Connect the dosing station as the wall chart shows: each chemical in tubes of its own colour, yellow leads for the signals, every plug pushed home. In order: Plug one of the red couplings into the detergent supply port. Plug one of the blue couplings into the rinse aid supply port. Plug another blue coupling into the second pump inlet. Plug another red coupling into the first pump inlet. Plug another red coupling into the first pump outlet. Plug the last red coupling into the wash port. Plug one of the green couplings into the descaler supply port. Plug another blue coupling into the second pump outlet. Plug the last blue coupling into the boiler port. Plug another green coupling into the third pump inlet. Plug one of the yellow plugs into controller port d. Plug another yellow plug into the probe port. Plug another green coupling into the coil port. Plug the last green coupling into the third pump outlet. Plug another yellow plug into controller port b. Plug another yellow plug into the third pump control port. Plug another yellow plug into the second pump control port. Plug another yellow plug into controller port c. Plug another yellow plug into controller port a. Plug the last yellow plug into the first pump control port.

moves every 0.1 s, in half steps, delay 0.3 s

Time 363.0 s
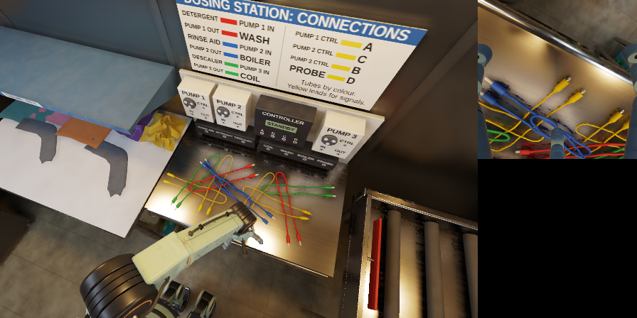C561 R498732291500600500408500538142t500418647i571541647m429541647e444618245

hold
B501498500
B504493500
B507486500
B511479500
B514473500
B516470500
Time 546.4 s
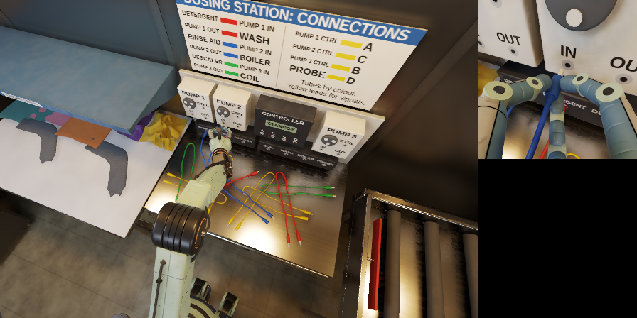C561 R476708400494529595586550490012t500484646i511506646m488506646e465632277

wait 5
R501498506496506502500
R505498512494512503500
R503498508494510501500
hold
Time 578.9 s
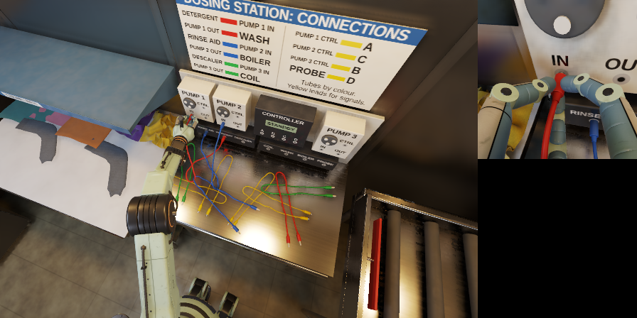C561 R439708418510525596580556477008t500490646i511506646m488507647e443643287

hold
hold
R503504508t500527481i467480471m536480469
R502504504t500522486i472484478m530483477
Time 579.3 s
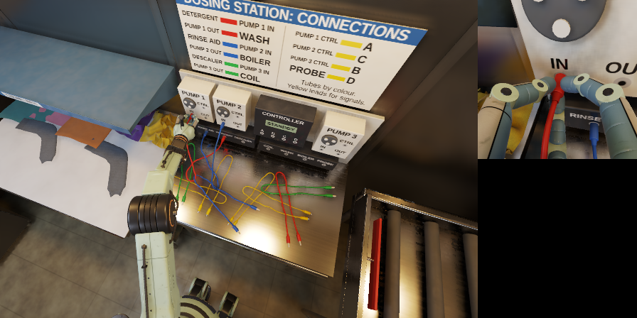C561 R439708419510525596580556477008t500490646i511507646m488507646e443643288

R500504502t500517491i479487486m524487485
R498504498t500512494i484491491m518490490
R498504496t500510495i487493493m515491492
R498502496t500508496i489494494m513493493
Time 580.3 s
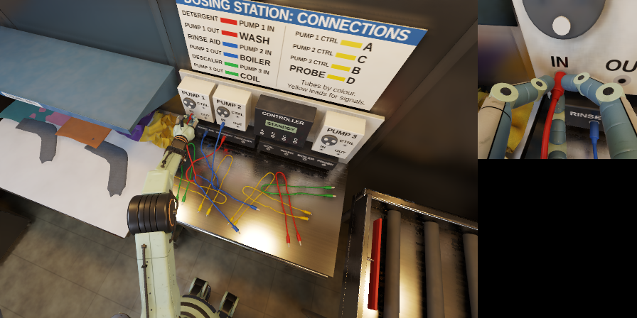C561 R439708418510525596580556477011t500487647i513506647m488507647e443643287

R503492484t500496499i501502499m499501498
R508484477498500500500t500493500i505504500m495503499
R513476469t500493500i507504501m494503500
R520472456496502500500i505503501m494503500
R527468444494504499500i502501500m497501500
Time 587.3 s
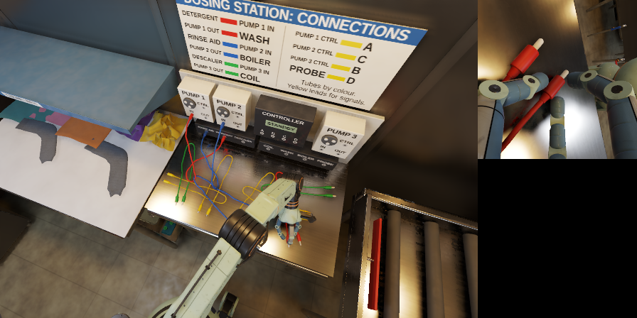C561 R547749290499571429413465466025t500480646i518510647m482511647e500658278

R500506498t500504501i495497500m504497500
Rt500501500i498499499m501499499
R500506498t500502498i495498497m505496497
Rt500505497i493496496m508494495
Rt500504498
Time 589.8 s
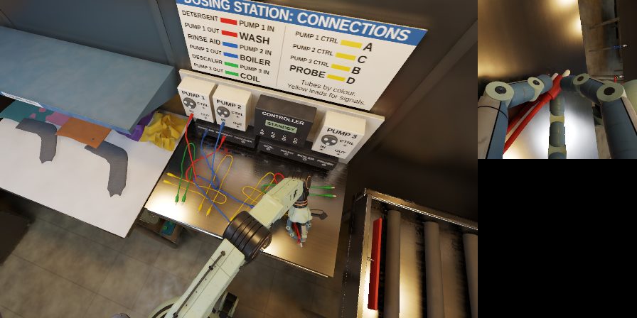C561 R559745290508570429417465456013t500485646i511506645m485508646e502660277

R500508502492500497500i500501500m502497499
R500508502494500497500i501501500m500497500
R500508500496500498500
hold
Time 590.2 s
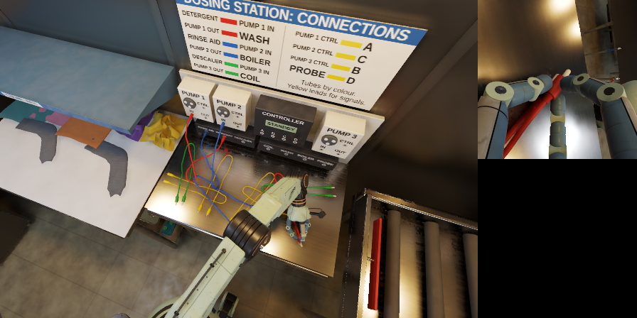C561 R559746290510565425416465458013t500485646i511506645m487509646e502664279

Ri498499499m500498499
Rm501499499
Rm501500500
Ri496498499
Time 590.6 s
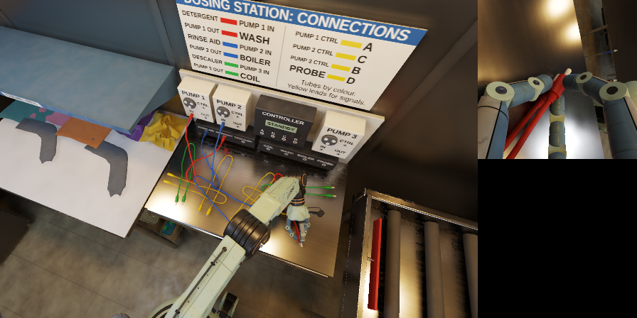C561 R559747290511563423416465459015t500485646i514508646m486507646e502666280

Rt500504498i492495496m505497497
Ri491495496m506496497
R500504500t500504498m506496497
Ri492496496m505497498
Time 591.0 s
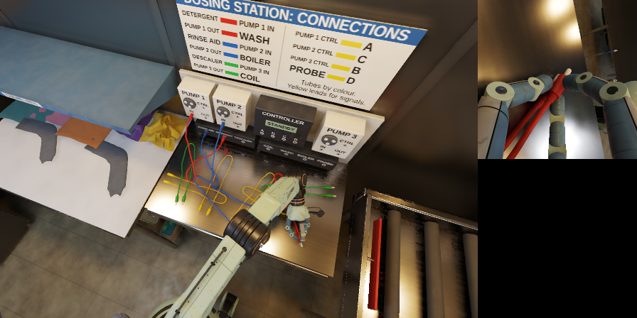C561 R559747290511563423416465459015t500485646i514507646m486508646e502667280

hold
hold
R500496500498498500500
R500488500496494500500
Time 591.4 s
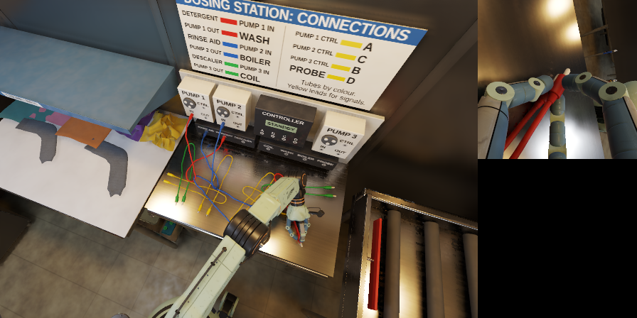C561 R559747290511563423416465459013t500486646i513507646m487508646e502667280

R500478504494490499500t501503499m504498498
R497468506492488497500t500502499i496498498m503499499
R497458512488482495500
R494450518486476495500
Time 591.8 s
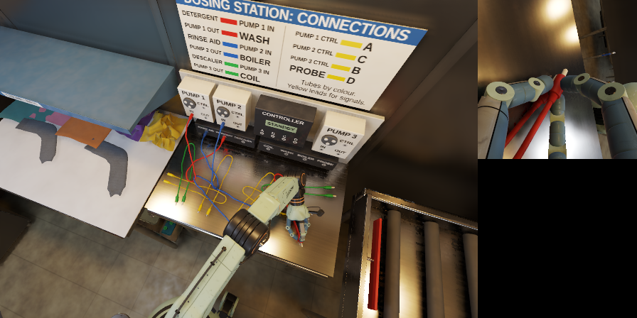C561 R559746290513561422417464458012t500486646i511506644m487507646e502666280

R488444527485474493500
R485442533483472490500
R483444537483470490500
R483444539483470490500
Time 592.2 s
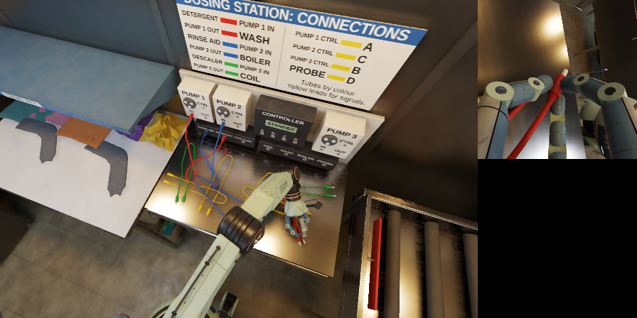C561 R559737293525555420422463450012t500485646i511506644m487508646e497661282

R480446540485470489500
R480448540485470487500
R482450541485470487500
R484450543487470485500
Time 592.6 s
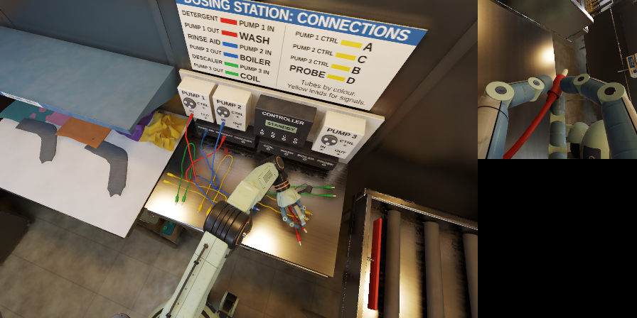C561 R556724300546542422431461439012t500485646i510506644m486508646e488655284

R484452541489470485500
R485452539489470485500
R485454539489470485500
R483456539491470485500i499498499
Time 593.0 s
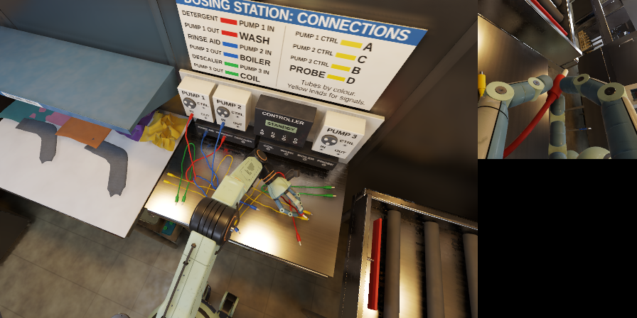C561 R553712310567529431443460428012t500485646i510506644m487508646e480650285

R483456537491470485500
R485454535493468483500m503497498
R485452539495468484500t500503499
R483452539495468486500
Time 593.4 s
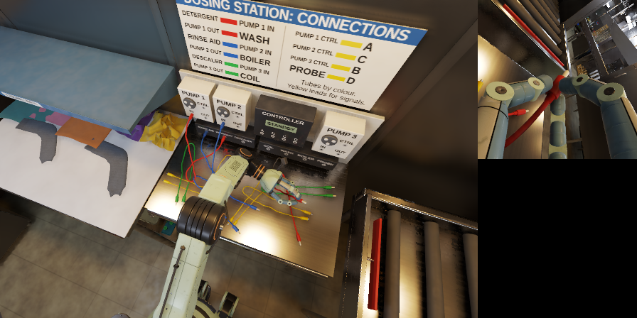C561 R550701319583516447456460419011t500485646i509505644m487508646e473644284

R482448541495468486500
R485444539495468484500
R485440539497468484500
R482434541499468486500i499500500
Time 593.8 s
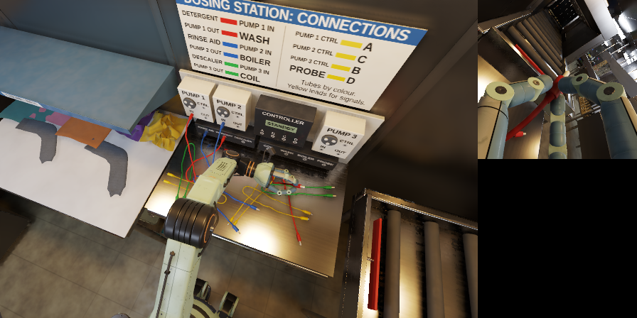C561 R546691328595503468472461412011t500485646i510504643m487508646e468638280

R484430541499468484500
R484430543500470482500t501504498i498500500m504496498
R487430539499470484500t501505498m504495498
R489428535501470484500t501506498i497499499m505494497
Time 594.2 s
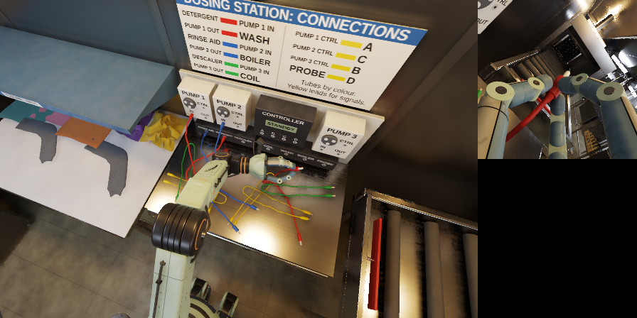C561 R543677338599492491489461408011t500485646i510504643m487508646e464631275

R489424531503470484500
R487422529503472486500
R488420527503474488500
R490420523503476490500
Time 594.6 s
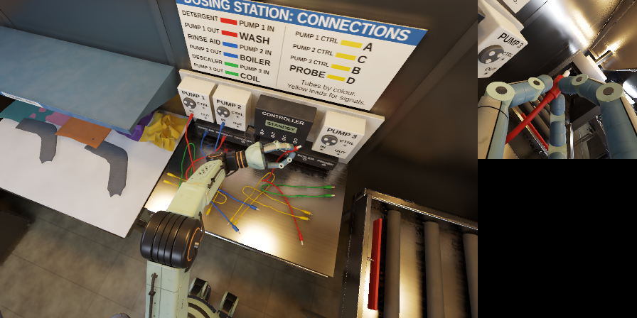C561 R540661347597479514505462408011t500486646i509505644m486508646e463625269

R490418521503476490500
R490418519503478492500
R491414515503482494500t500505497i499500499m504495497
R493420509503486494500t500504498i500501500m504495498
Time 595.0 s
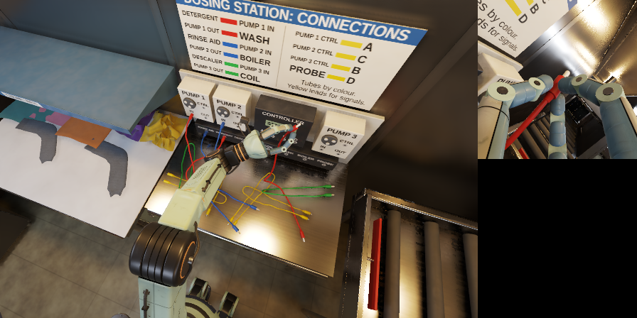C561 R537643354590470531519463409011t500486646i509504644m486508646e462619261

R496450506502490496500m503495498
R498484502
hold
hold
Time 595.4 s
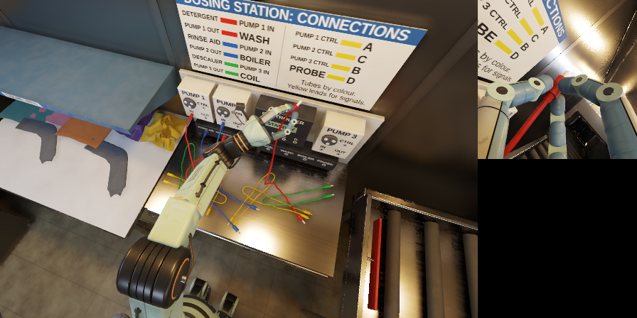C561 R535624358583465542530464412011t500486646i509505644m486508646e461614253

hold
hold
hold
hold
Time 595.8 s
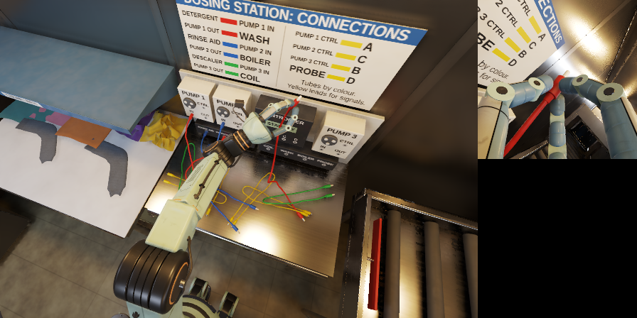C561 R535622358582464544531464412012t500486646i509505644m486508647e460614252

Ri501500501m505495497
hold
hold
hold
hold
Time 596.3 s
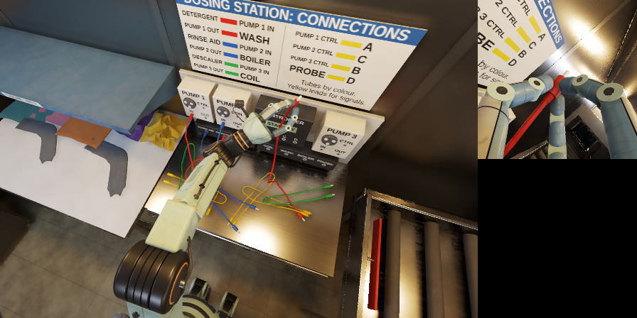C561 R535622358582464544531464412012t500486646i509505644m486508647e460614252

hold
hold
hold
hold
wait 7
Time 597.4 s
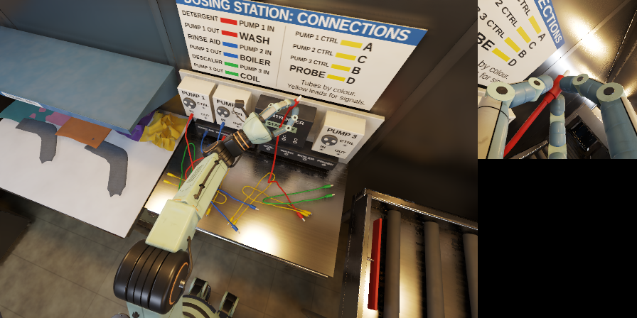C561 R535622358582464544531464412012t500486646i510505645m486508646e460614252

hold
hold
hold
hold
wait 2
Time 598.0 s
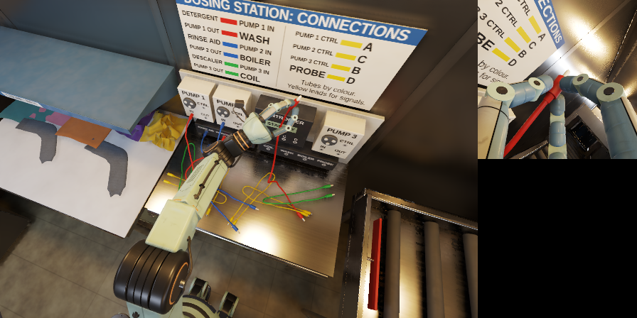C561 R535622358582464544531464412012t500486646i510505645m486508646e460614252

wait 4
Rt500503498i499500499
R502490500
R504476502498500498500
R504460504
R504448504498502496500
R506438504495504494500
R507426507493508491500
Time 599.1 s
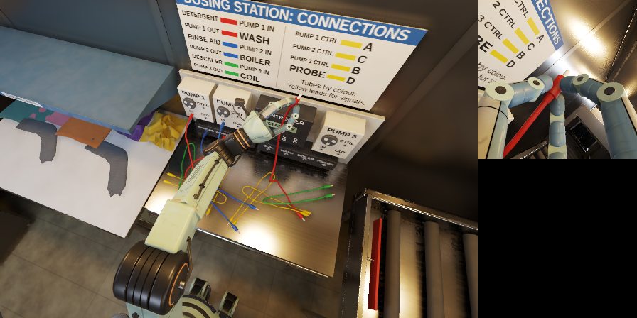C561 R535620358582464544531463412012t500485646i510505644m486508646e460614252

R508418505495506492500
R506418503497502494500t500505498i498499499m506494496
R506416497499498494500i497499499m507493496
R506416497501494494500
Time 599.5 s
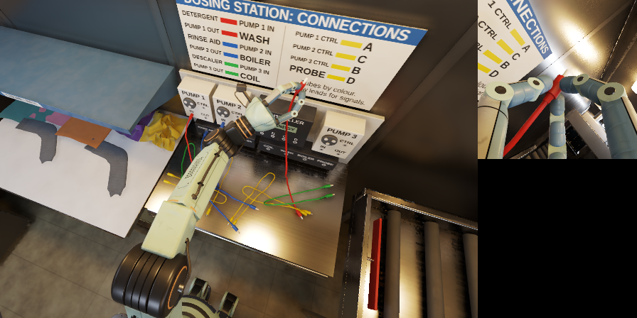C561 R537606359582461542526459412012t500485646i510505644m486508646e460613251

R506416495503492494500t500506498
R507424493503492494500
R507434493502492496500
R505442492502492496500
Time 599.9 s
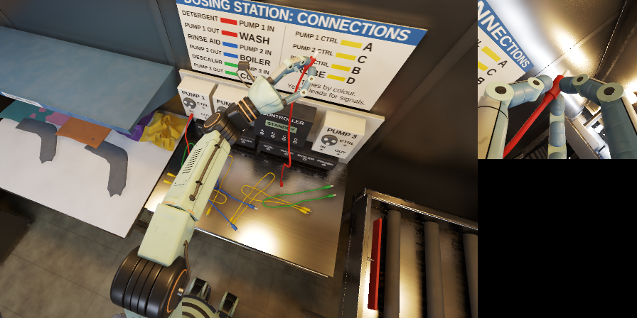C561 R538587359580458543524457413012t500485646i510505644m486507646e461612250

R503454492
R503468494500496498500t500505498i500499501m506495497
R502482498t500504498i502500501m504496498
hold
